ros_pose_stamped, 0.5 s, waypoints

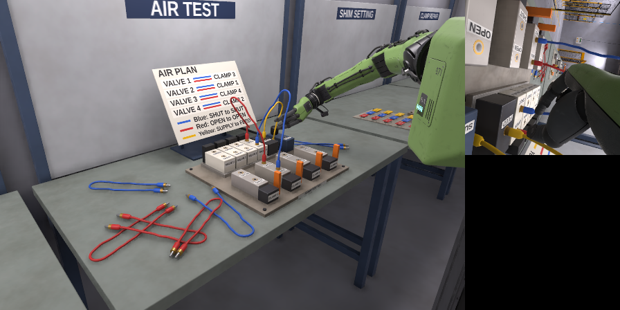R 410 -572 989, 86 1 -51, -1 100 2, 3, tips 20 31 125, 21 64 125, 6 33 91, -12 68 122. Base. Camera 358 613 1361, 18 -90 -39, -98 -20 0
pose: {position: {x: 0.4102, y: -0.5718, z: 0.9889}, orientation: {x: 0.002, y: 0.870, z: 0.008, w: 0.494}}
gripper: {position: 0.0027}
thumb: {thumb_x: 0.0199, thumb_y: 0.0308, thumb_z: 0.1247}
index: {index_x: 0.0212, index_y: 0.0638, index_z: 0.1251}
middle: {middle_x: 0.0056, middle_y: 0.0332, middle_z: 0.0913}
ring: {ring_x: -0.0123, ring_y: 0.0682, ring_z: 0.1216}
base: {forward: 0.0000, left: 0.0000, turn_left: 0.000}

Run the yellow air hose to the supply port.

pose: {position: {x: 0.3997, y: -0.5902, z: 0.9654}, orientation: {x: 0.050, y: 0.868, z: -0.019, w: 0.494}}
gripper: {position: 0.0025}
thumb: {thumb_x: 0.0198, thumb_y: 0.0310, thumb_z: 0.1247}
index: {index_x: 0.0213, index_y: 0.0637, index_z: 0.1251}
